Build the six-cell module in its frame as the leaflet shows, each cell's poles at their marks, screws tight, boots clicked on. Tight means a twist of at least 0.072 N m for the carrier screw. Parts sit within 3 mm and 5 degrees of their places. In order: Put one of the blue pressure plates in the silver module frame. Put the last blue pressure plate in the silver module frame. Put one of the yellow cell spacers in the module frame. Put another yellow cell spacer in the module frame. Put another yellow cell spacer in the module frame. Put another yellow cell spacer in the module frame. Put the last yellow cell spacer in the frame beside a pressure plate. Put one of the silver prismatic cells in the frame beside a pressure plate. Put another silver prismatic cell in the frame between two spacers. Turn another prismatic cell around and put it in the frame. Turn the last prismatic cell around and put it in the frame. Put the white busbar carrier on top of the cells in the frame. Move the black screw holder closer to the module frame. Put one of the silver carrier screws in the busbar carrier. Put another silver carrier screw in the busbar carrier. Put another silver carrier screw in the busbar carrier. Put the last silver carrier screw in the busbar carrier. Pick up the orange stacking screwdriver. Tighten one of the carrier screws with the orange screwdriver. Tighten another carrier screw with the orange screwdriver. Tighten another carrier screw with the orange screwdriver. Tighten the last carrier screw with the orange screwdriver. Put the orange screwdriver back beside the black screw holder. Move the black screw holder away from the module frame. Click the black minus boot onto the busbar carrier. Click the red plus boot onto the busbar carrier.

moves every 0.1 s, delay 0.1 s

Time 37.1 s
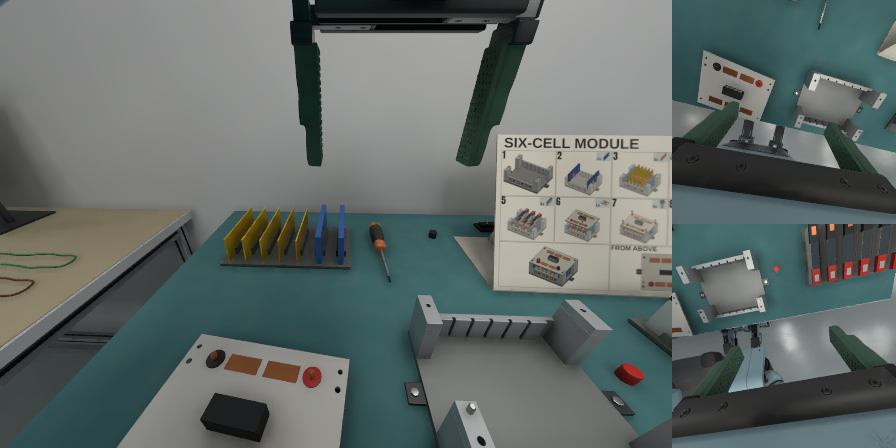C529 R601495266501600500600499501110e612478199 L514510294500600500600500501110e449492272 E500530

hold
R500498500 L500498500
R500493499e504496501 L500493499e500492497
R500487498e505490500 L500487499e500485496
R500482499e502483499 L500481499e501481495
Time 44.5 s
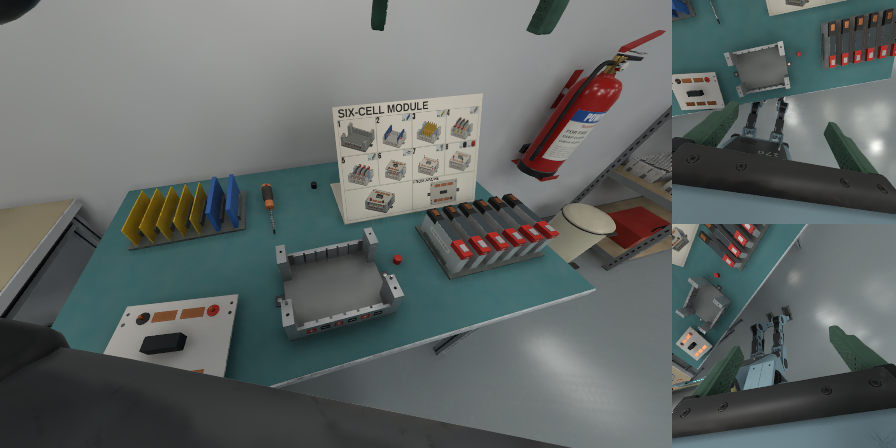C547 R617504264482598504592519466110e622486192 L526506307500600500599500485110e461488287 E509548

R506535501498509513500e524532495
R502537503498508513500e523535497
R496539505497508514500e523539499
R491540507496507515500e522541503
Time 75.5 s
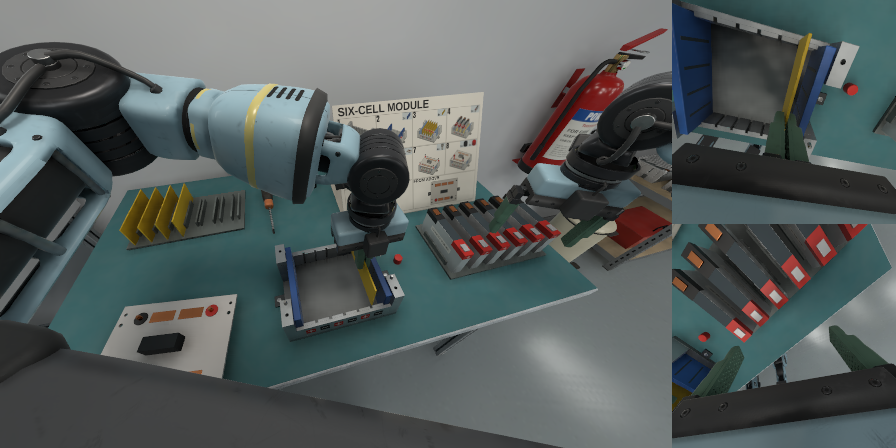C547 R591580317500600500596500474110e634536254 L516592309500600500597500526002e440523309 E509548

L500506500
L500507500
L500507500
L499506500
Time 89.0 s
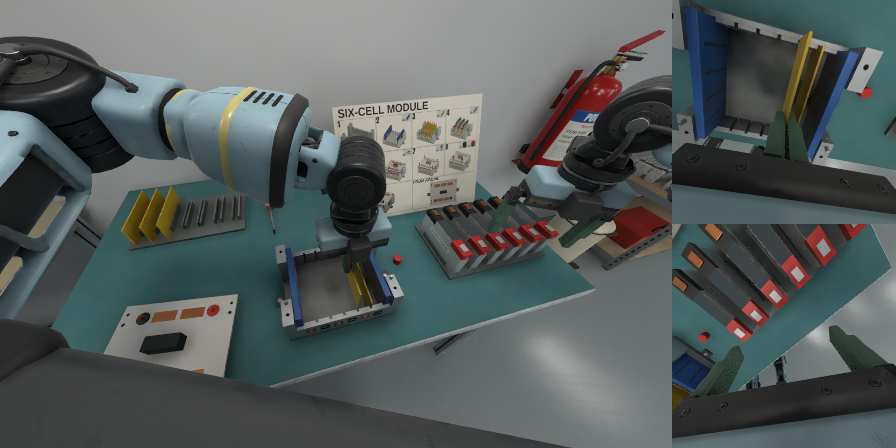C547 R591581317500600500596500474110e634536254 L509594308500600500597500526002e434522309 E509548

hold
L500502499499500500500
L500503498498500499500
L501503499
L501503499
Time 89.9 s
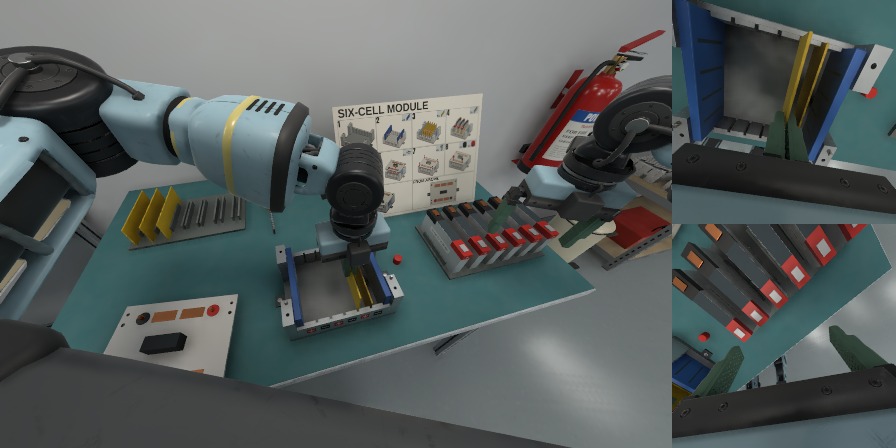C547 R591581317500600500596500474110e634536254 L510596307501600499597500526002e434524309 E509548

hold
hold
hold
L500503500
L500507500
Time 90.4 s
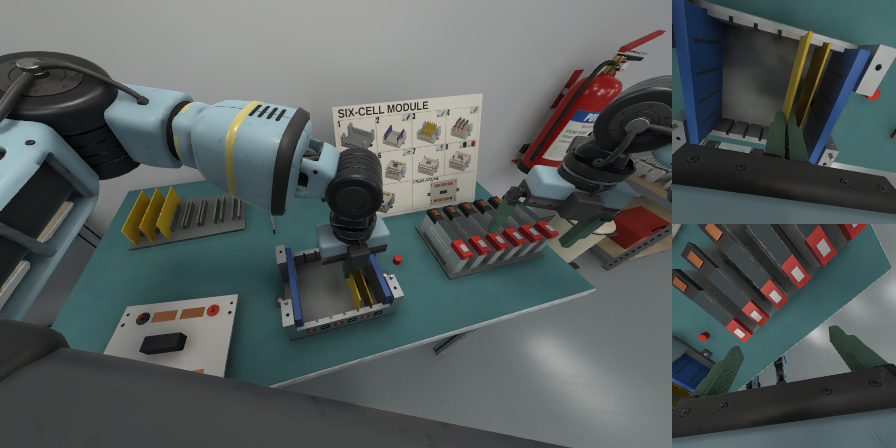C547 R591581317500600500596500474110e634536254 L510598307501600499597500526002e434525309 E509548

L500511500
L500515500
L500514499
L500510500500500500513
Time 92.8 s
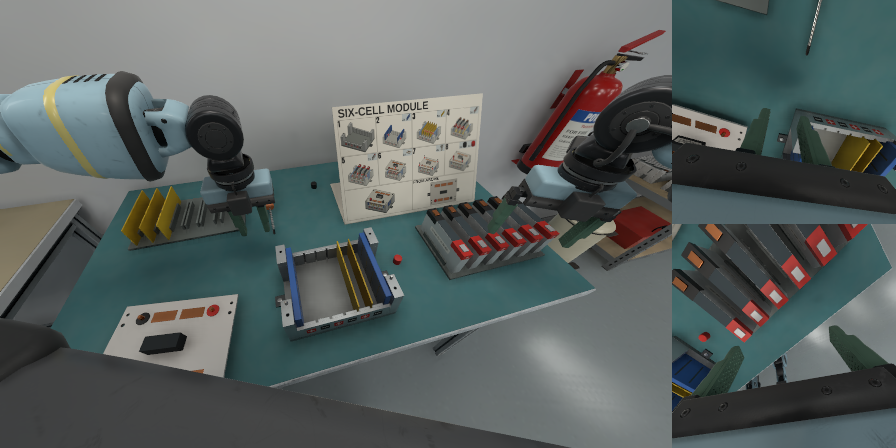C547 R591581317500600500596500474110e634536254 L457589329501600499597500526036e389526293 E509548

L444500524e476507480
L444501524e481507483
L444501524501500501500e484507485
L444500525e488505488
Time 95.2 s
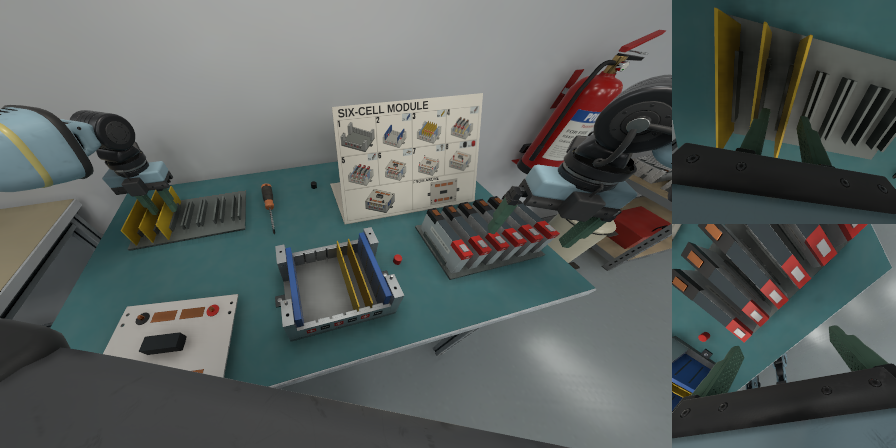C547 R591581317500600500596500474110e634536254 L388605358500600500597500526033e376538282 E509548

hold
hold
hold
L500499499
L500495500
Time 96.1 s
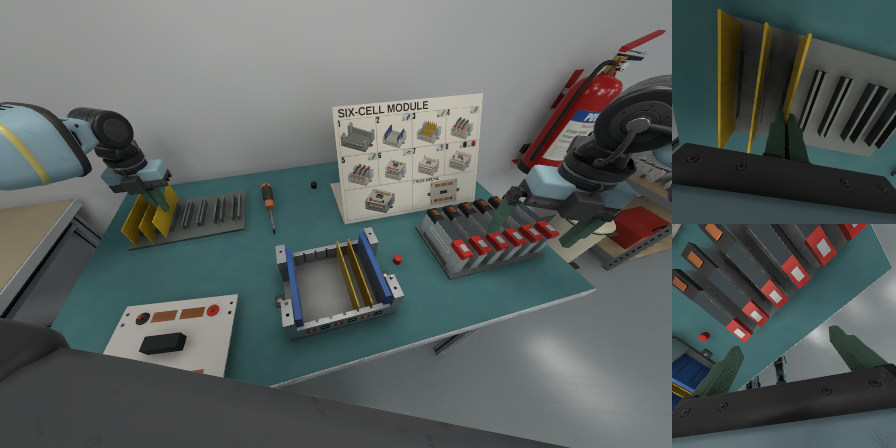C547 R591581317500600500596500474110e634536254 L388602358500600500597500526002e376537282 E509548

L501470500
L502462500
L505459499
L514468494
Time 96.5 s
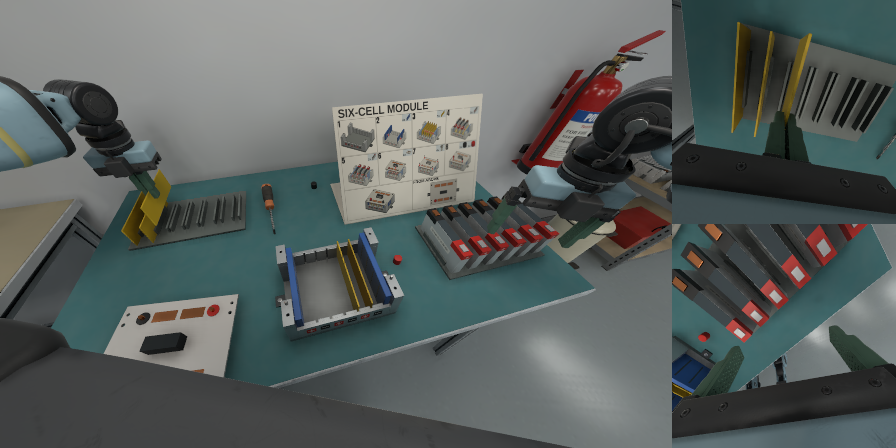C547 R591582317500600500596500474110e634536254 L388589358500600500597500526002e376533281 E509548

L525480489e499489495
L538490483
L550496478
L556499474
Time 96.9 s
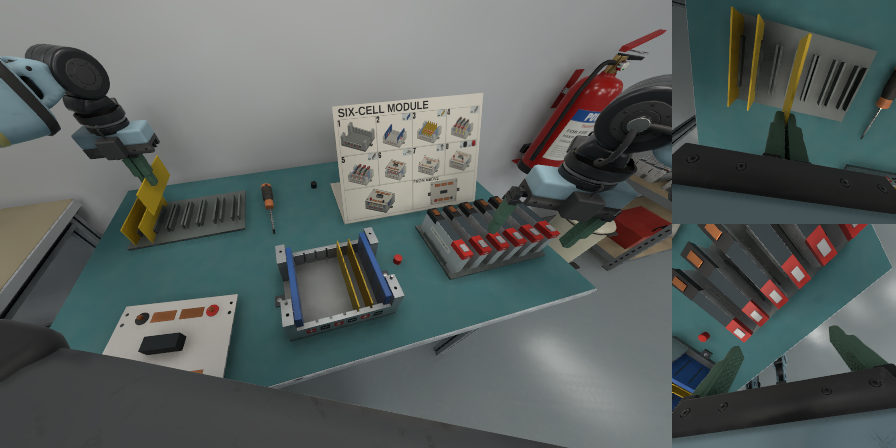C547 R591581317500600500596500474110e634536254 L399578353499600500597501526002e375528279 E509548

L558501473e503495502
L559501473e508491507
L559500474
L559500473
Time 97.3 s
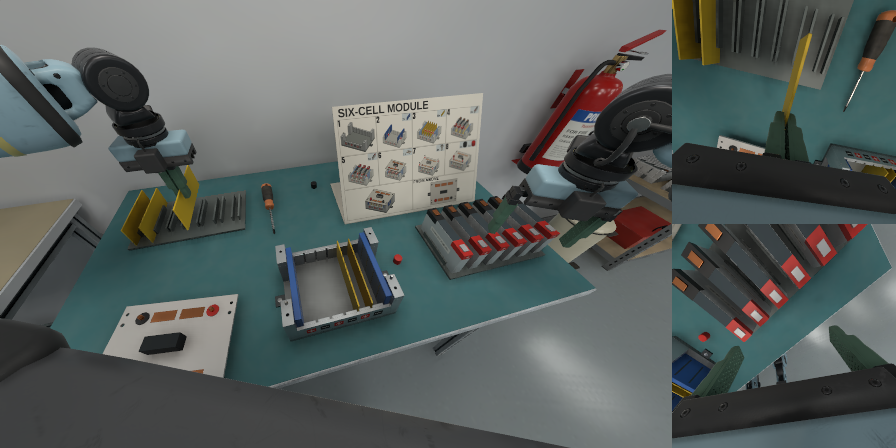C547 R591581317500600500596500474110e634536254 L424578342499600500597501526002e376526281 E509548

L559501473
L559501473e524489519
L558500473e528487520
L558499474e531489521
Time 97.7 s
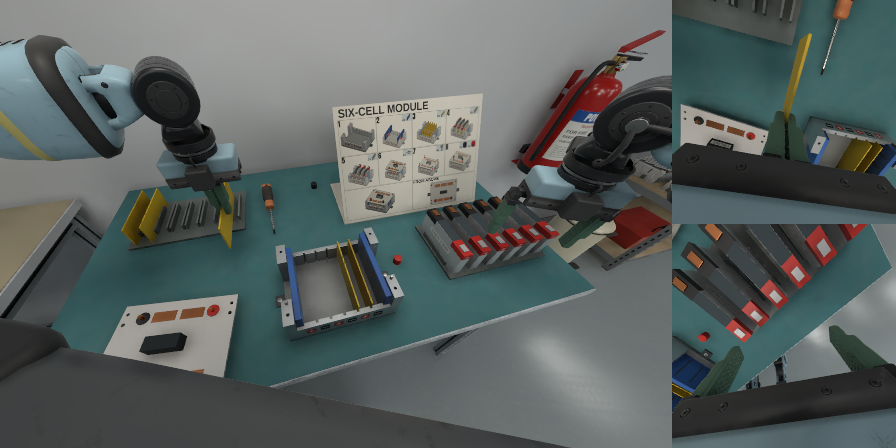C547 R591581317500600500596500474110e634536254 L450578330499600500597501526002e385522288 E509548

L559500474e537488522
L558501474e542490522
L558500474e544489519
L556500474e547489516
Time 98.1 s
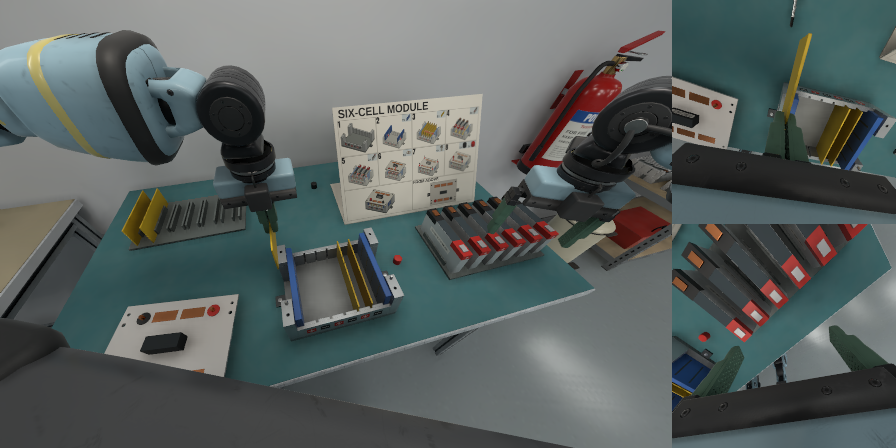C547 R591582317500600500596500474110e634536254 L476579319499600500597501526002e402517298 E509548

L554500476500500499500e548493514
L544507480e540499511
L532515485e531503508
L517525492e519510507
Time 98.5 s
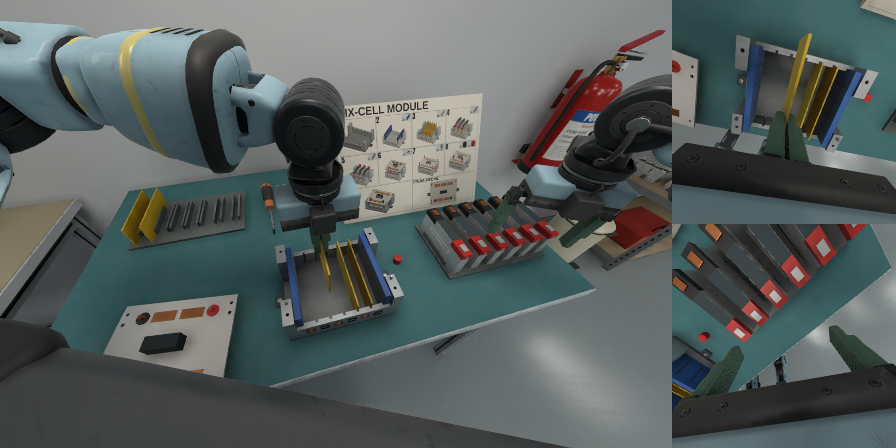C547 R591581317500600500596500474110e634536254 L498580308499600500597501526002e422514305 E509548

L507531497e511513506
L501527499
L500519500
L500509501
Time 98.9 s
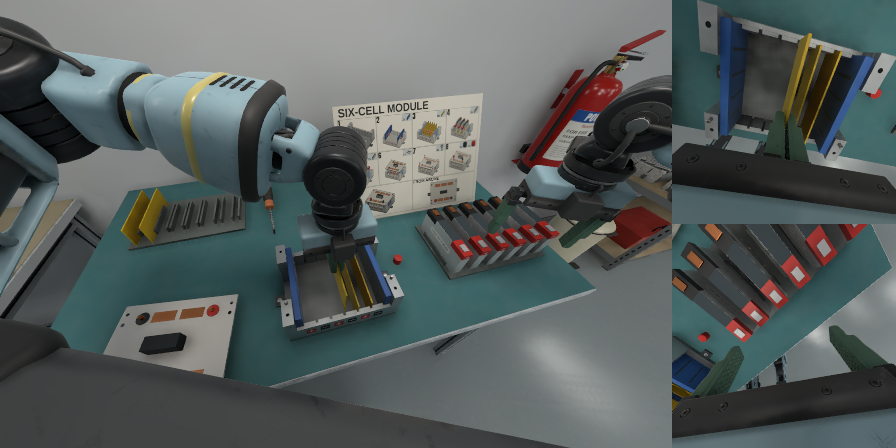C547 R591581317500600500596500474110e634536254 L503591306500600499597500526002e428519307 E509548

hold
hold
L499501500
L499503500
L499505500
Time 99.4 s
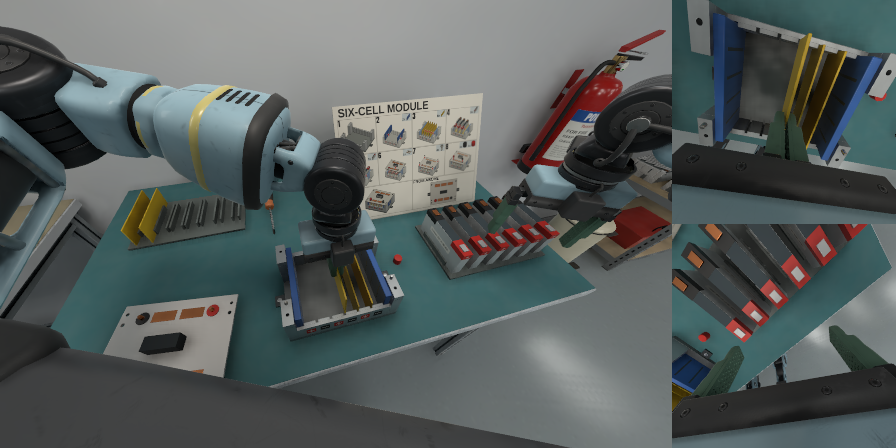C547 R591581317500600500596500474110e634536254 L503594306500600500597500526002e428520308 E509548

L499506500
L500506500
L500506499
hold
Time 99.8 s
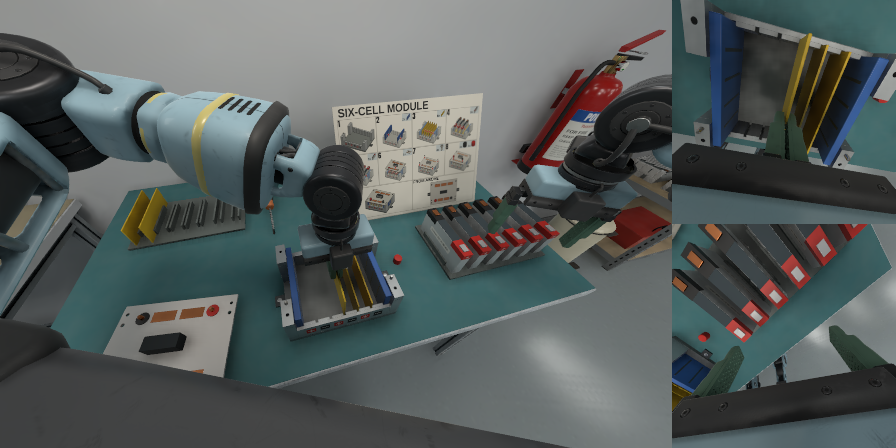C547 R591581317500600500596500474110e634536254 L503597306500600500597500526002e428522308 E509548

hold
L499500500
hold
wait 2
L500504500
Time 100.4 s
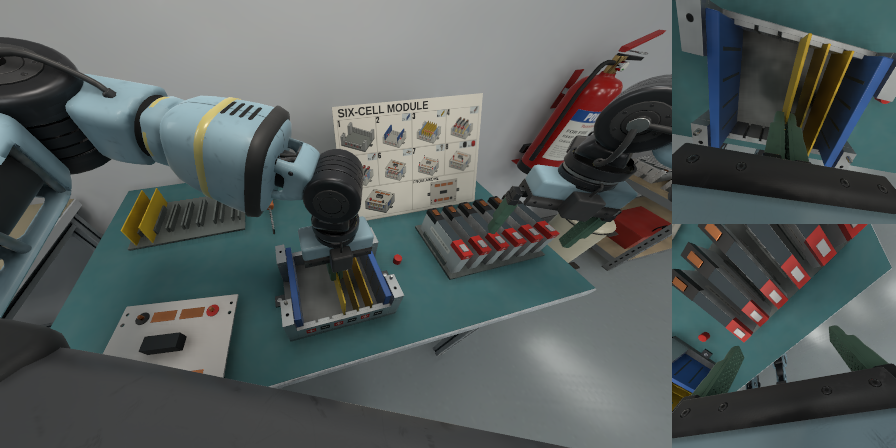C547 R591581317500600500596500474110e634536254 L503597306500600500597500526002e428522308 E509548

L500507501
L500512501
L500516500
L500515499
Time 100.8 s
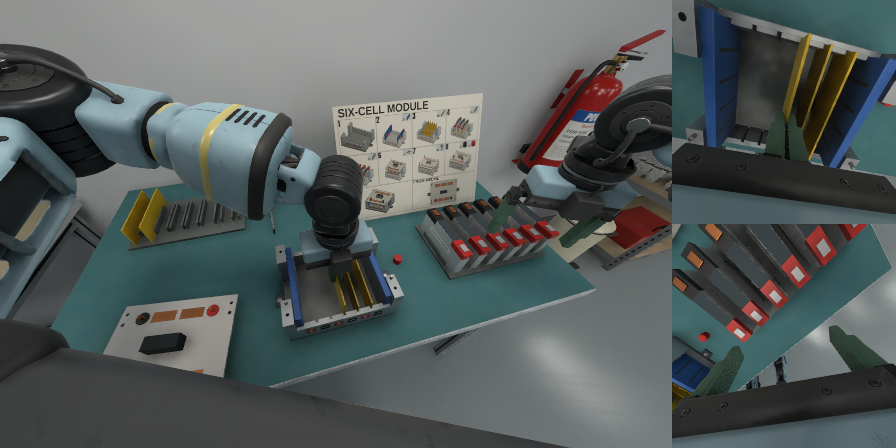C547 R591581317500600500596500474110e634536254 L503600306500600500597500526002e429524309 E509548

L500511500501500500513
hold
L500502500
L500500500
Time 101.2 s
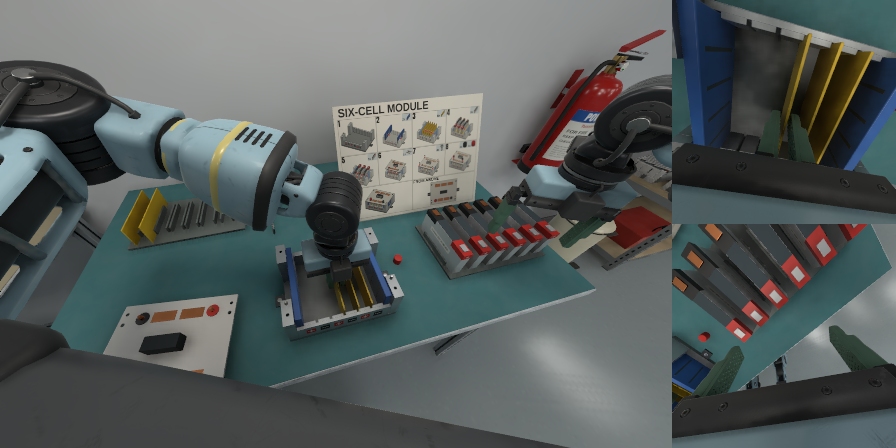C547 R591581317500600500596500474110e634536254 L503605306500600501597500526015e429527309 E509548

L500499500
L500493500
L500486500
L499474500e496483496
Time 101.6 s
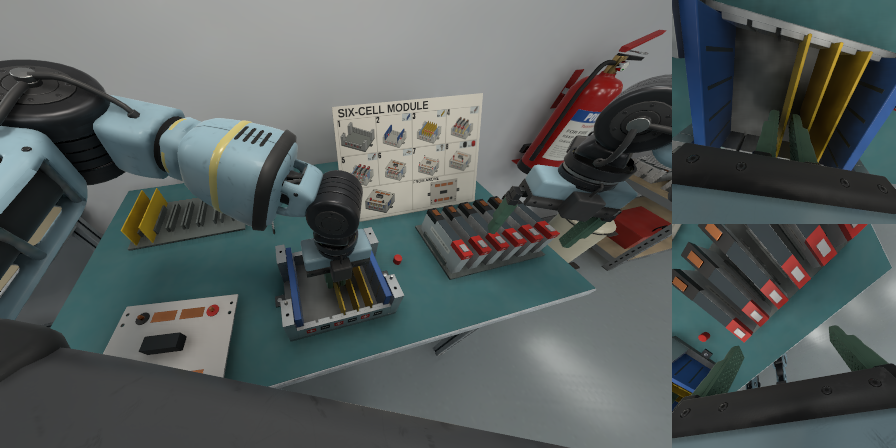C547 R591581317500600500596500474110e634536254 L503604306500600500597500526015e429526309 E509548

Re500500500 L497466501e492479494
L489469505e484483493
L477480509
L464489515
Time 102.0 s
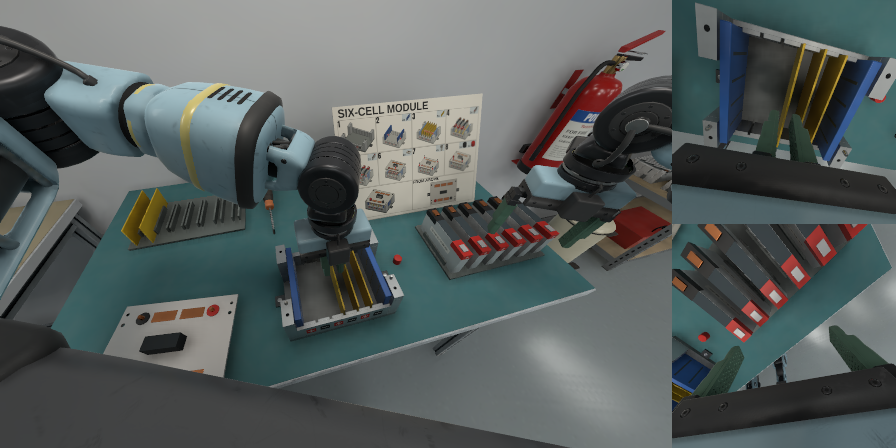C547 R591581317500600500596500474110e634536254 L500592307500600501597500526015e425519307 E509548

L454496519
L446500522e451506484
L443501523499500500521e451506480
L443501523e454509478
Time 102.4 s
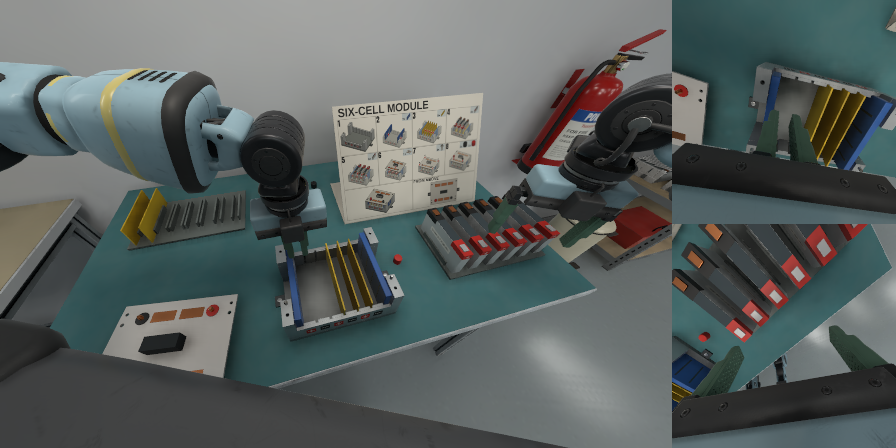C547 R591581317500600500596500474110e634536254 L481589315500600501597500526015e406520301 E509548

L444500523e458508476
L443500523
L443500523
L442501524
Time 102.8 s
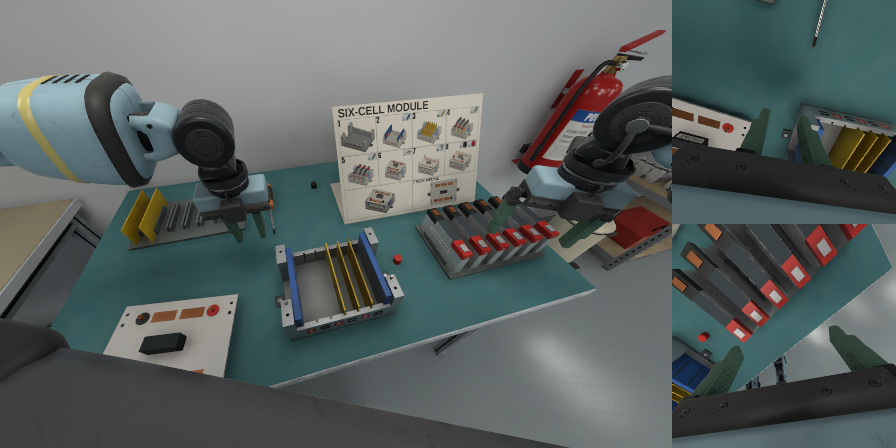C547 R591581317500600500596500474110e634536254 L456589325501600500597499526036e387524291 E509548

L443501524e476508478
L443500524e480507480
L443499523e484507483
L443500523e488505486
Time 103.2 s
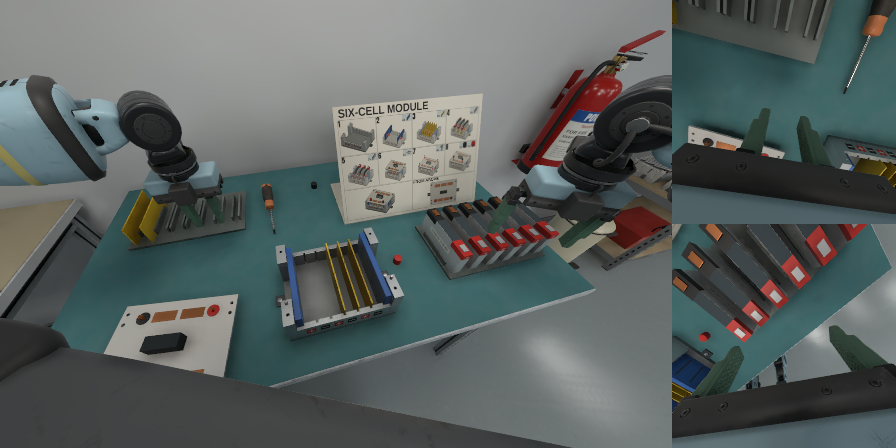C547 R591581317500600500596500474110e634536254 L430589335501600500597499526036e376529281 E509548

L443500524
L443501523
L444500523
L446500523
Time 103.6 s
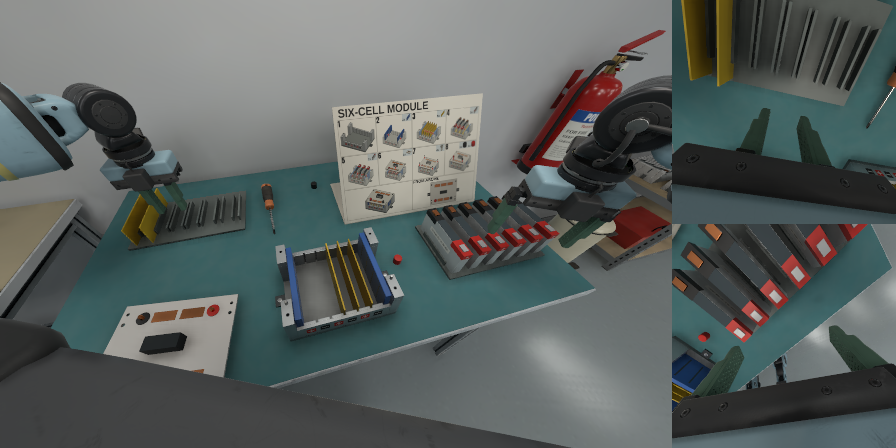C547 R591581317500600500596500474110e634536254 L405589345501600500597499526036e371531276 E509548

L449500522e504500506
L460501517e505499507
L473503512e505500507
L486509507
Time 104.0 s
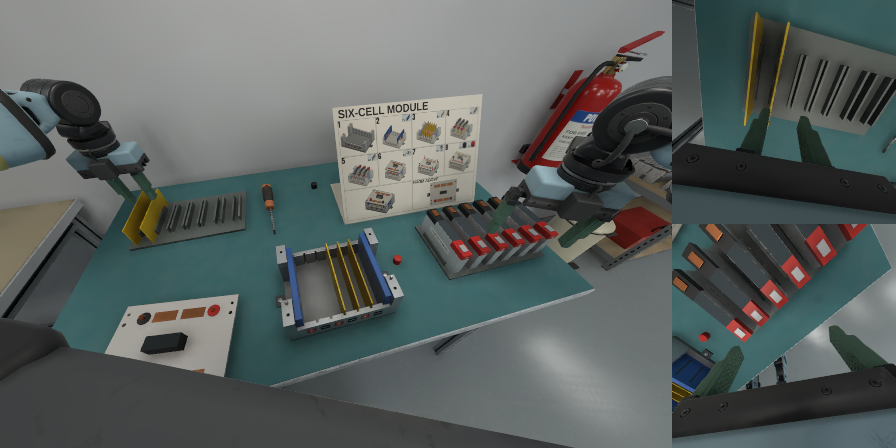C547 R591582317500600500596500474110e634536254 L383589354501600500597499526036e373532278 E509548

L495510504
L499507501
L500502500500500501500
hold
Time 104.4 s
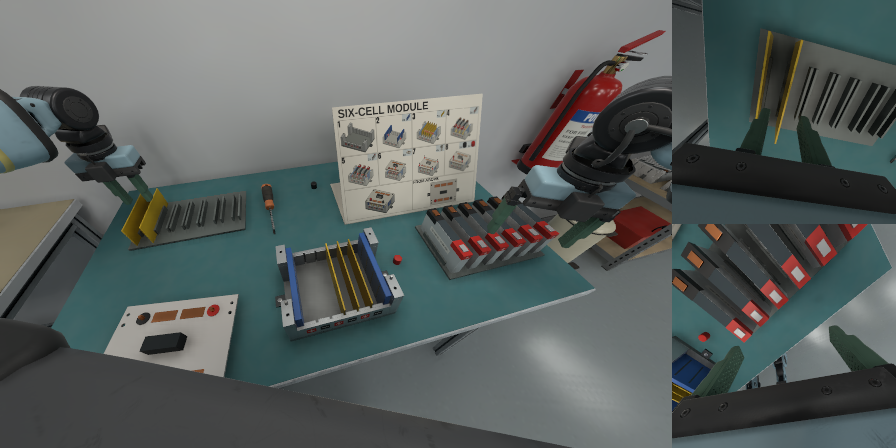C547 R591582317500600500596500474110e634536254 L379593356501600500597499526036e373534279 E509548

hold
L500507500
L500514500
L500520500
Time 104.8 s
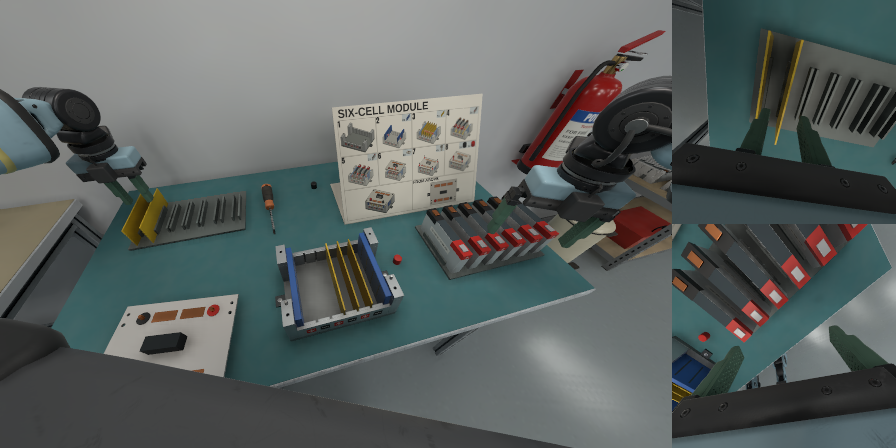C547 R591582317500600500596500474110e634536254 L379594356500600500597500526036e373534279 E509548

L500523500501500500500
L500522500
L500517500500500500464
L500509500
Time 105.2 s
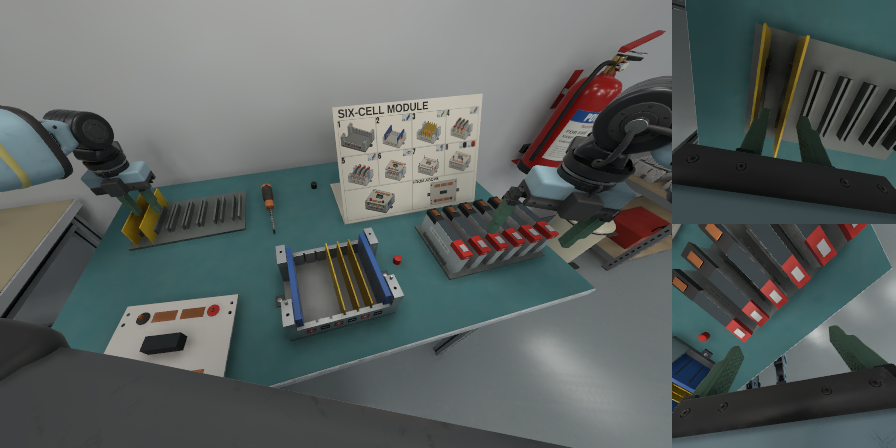C547 R591582317500600500596500474110e634536254 L379603356500600500597500526036e373537279 E509548

hold
hold
hold
hold
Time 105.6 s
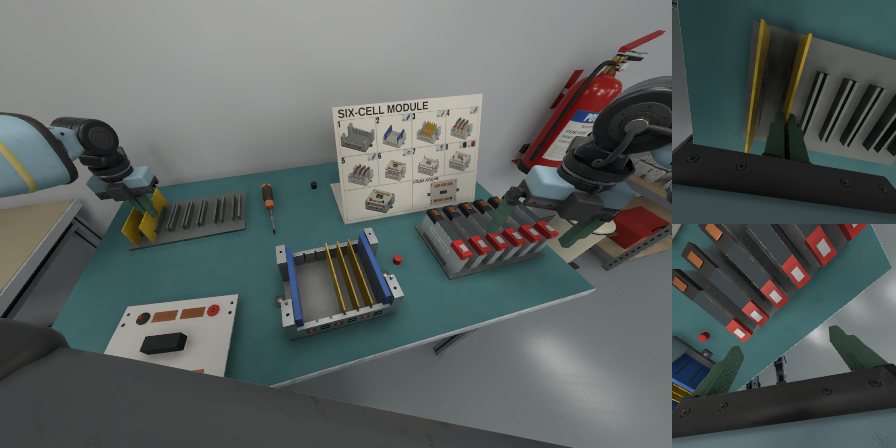C547 R591582317500600500596500474110e634536254 L379606356500600500597500526002e374538280 E509548

L500499500
L500495500
L500490500
L500487500
L500485500
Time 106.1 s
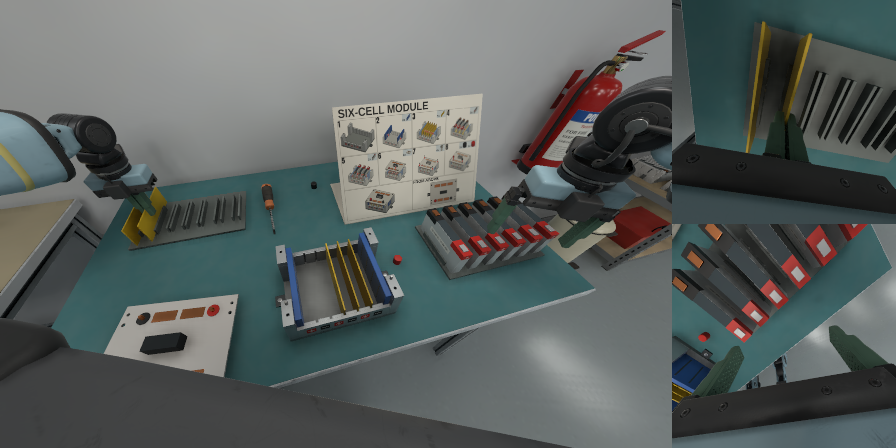C547 R591582317500600500596500474110e634536254 L379604356500600500597500526002e373537279 E509548

L500479501e500490498
L500472500e500488498
L501465500e499488498
L502460499e501488499
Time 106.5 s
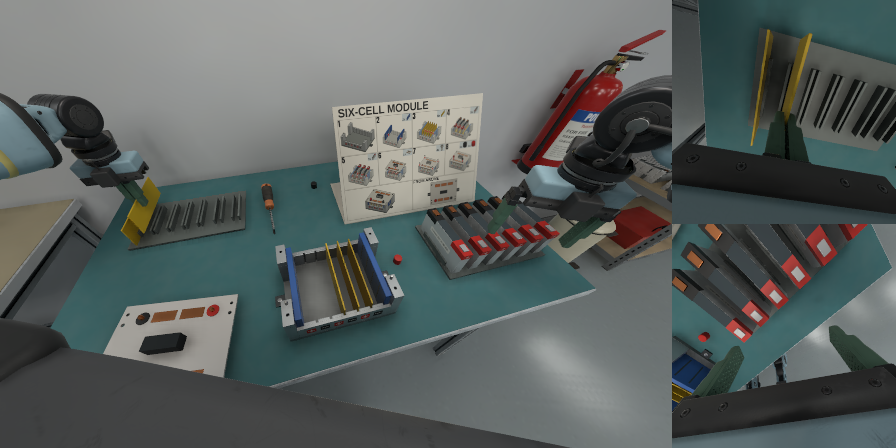C547 R591581317500600500596500474110e634536254 L379594356500600500597500526002e373534279 E509548

L509465497e501487497
L519475493
L532486487
L542494481
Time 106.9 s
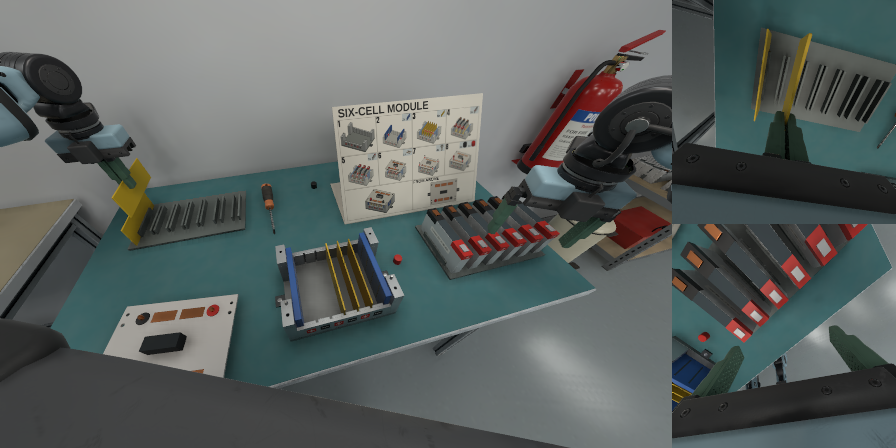C547 R591581317500600500596500474110e634536254 L383579354500600500597500526002e373529277 E509548

L550499477
L554501476
L556501475e502494501
L556501475
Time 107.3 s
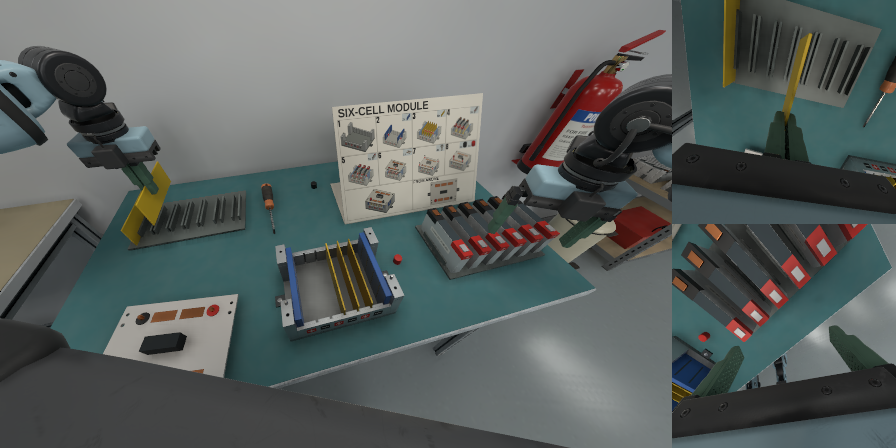C547 R591581317500600500596500474110e634536254 L404578345499600501597501526002e371528275 E509548

L557500475
L557501475
L556500476e515490515
L556501475e519486517
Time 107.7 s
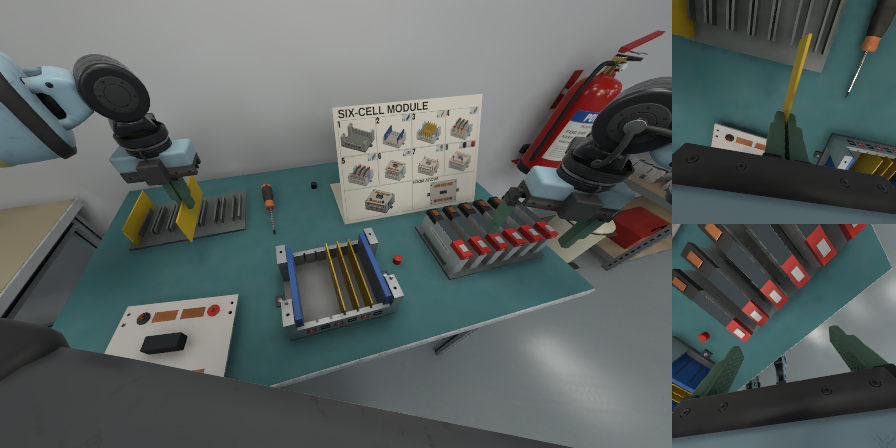C547 R591582317500600500596500474110e634536254 L429578334499600500597501526002e375526279 E509548

L556500475
L556499476
L557500475
L556500476e535485522
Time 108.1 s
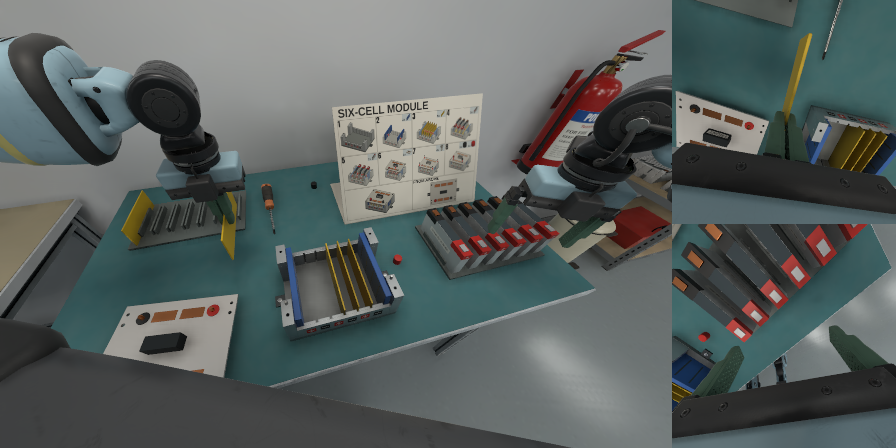C547 R591581317500600500596500474110e634536254 L453578323499600500597501526002e385520288 E509548

L555501476e540484521
L555500476e544488521
L553500477500500499500e544490518
L549501479e543492515
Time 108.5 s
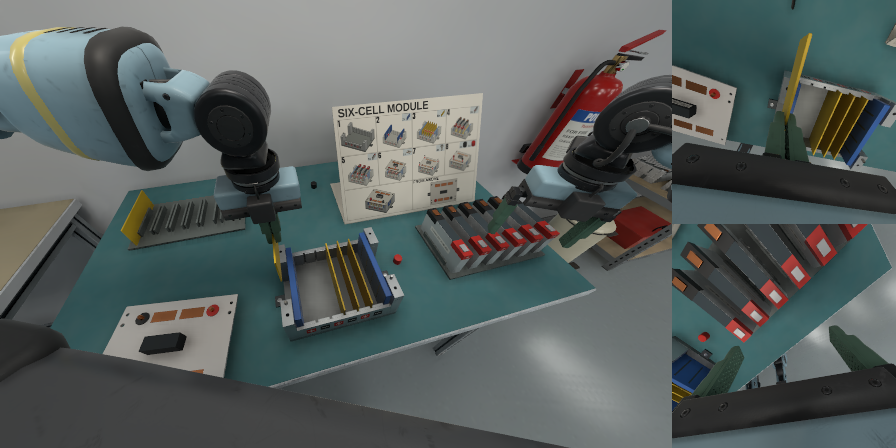C547 R591581317500600500596500474110e634536254 L478578312499600500597501526002e403514298 E509548

L538509483e536498512
L527517488
L514526494
L505530498
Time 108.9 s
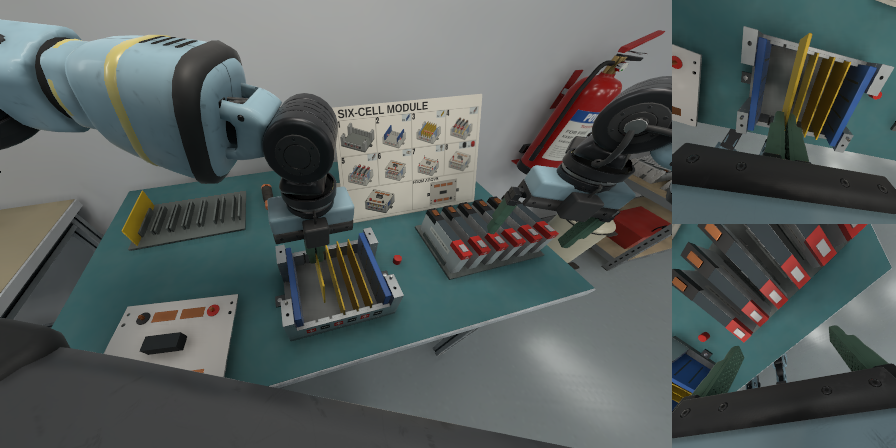C547 R591582317500600500596500474110e634536254 L495583305500600500597500526002e419513304 E509548

L501526499
L500517499
L500508500
hold
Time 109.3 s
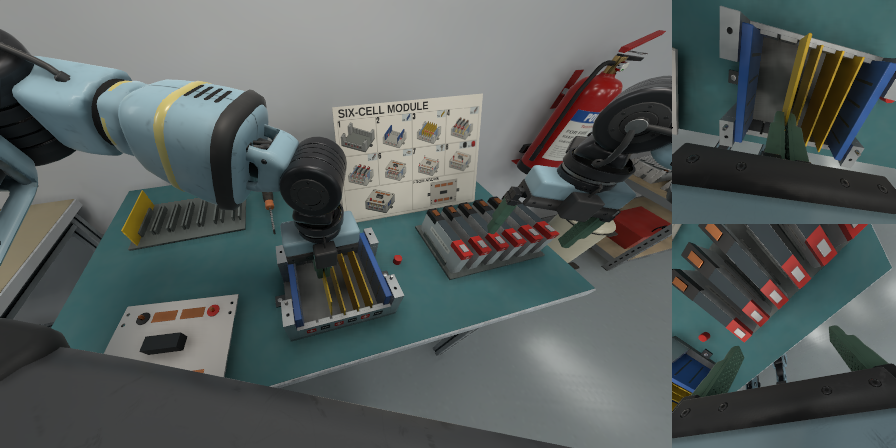C547 R591582317500600500596500474110e634536254 L497593304500600500597500526002e422519306 E509548

hold
L499500500
hold
L499501500
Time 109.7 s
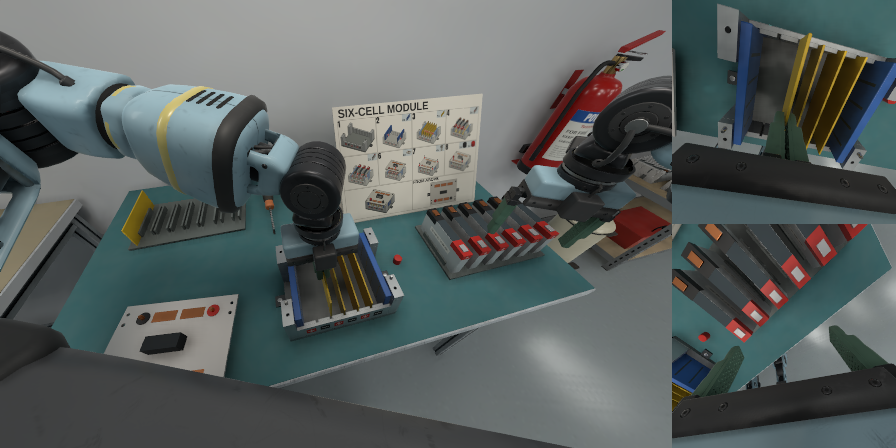C547 R591582317500600500596500474110e634536254 L497594304500600500597500526002e422519306 E509548

L499503500
hold
L500503499
L500504499
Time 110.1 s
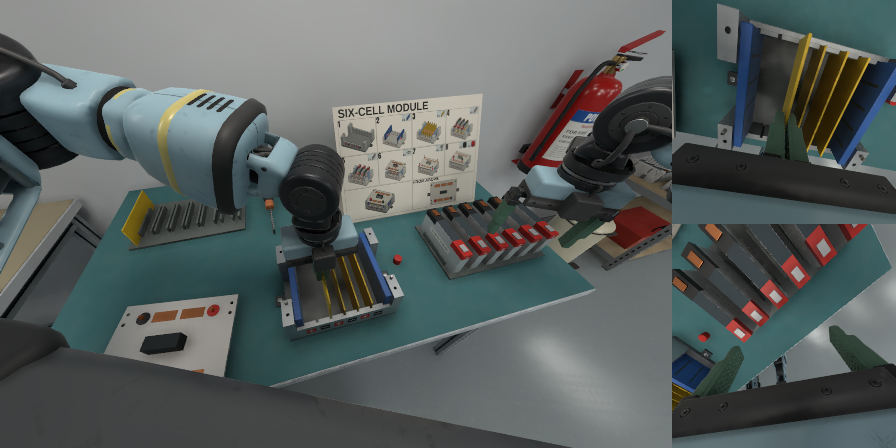C547 R591582317500600500596500474110e634536254 L496595304500600500597500526002e422520306 E509548

L500506500e502499500
L500506500
L500505500
hold
